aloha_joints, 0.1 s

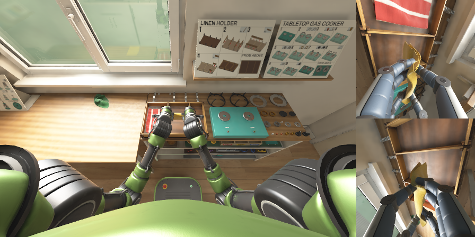R joints -29 -8 124 -35 -49 -140, 538 -50 994, 57 12 -82, -82 7 -56, 0, tips 0 -4 146, 12 8 147, -12 8 148. L joints -28 -7 124 -32 -48 -142, 540 49 997, 56 -13 -82, 83 6 56, 0, tips 0 3 146, 12 -9 147, -12 -10 147. Torso joints 654. Base. Head 0 58. Camera 100 0 1645, 53 0 -85, 0 -100 0
[-0.488, -0.130, 2.168, -0.559, -0.841, -2.480, 0.00, 0.000, 0.003, 0.146, 0.012, -0.009, 0.147, -0.012, -0.010, 0.147, -0.504, -0.135, 2.165, -0.603, -0.851, -2.441, 0.00, 0.000, -0.004, 0.146, 0.012, 0.008, 0.147, -0.012, 0.008, 0.148, 0.654, 0.000, 0.000, 0.000, -0.001, 1.013]

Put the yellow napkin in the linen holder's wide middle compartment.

[-0.449, -0.047, 2.089, -0.493, -0.841, -2.545, 0.00, 0.000, -0.027, 0.125, 0.012, 0.018, 0.133, -0.012, 0.016, 0.133, -0.453, -0.059, 2.090, -0.544, -0.847, -2.492, 0.00, 0.000, 0.028, 0.124, 0.012, -0.018, 0.133, -0.012, -0.020, 0.132, 0.654, 0.000, 0.000, 0.000, -0.001, 1.013]
